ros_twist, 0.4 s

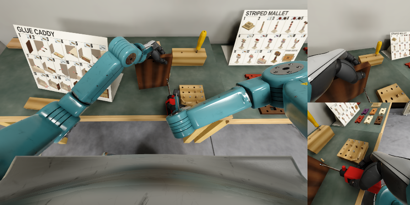R 385 -93 862, 61 42 -68, 11 -89 -45, 36, tips 16 20 124, 20 71 126, 4 71 125. L 544 -47 987, 1 -67 -74, -100 -4 2, 11, tips 17 -35 124, 20 -62 125, 4 -61 125. Base. Head 0 62. Camera 111 0 1409, 47 0 -88, 0 -100 0

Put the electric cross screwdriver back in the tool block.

right_twist: {linear: {x: 0.001, y: -0.001, z: 0.000}, angular: {x: -0.02, y: -0.01, z: 0.00}}
right_gripper: {position: 0.021}
right_thumb: {thumb_x: 0.000, thumb_y: 0.000, thumb_z: 0.000}
right_index: {index_x: 0.000, index_y: 0.000, index_z: 0.000}
right_middle: {middle_x: 0.000, middle_y: 0.000, middle_z: 0.000}
left_twist: {linear: {x: 0.000, y: 0.000, z: 0.000}, angular: {x: 0.00, y: 0.00, z: 0.00}}
left_gripper: {position: 0.000}
left_thumb: {thumb_x: 0.000, thumb_y: 0.000, thumb_z: 0.000}
left_index: {index_x: 0.000, index_y: 0.000, index_z: 0.000}
left_middle: {middle_x: 0.000, middle_y: 0.000, middle_z: 0.000}
cmd_vel: {linear: {x: 0.000, y: 0.000}, angular: {z: 0.000}}
head: {pan: 0.00, tilt: 0.00}
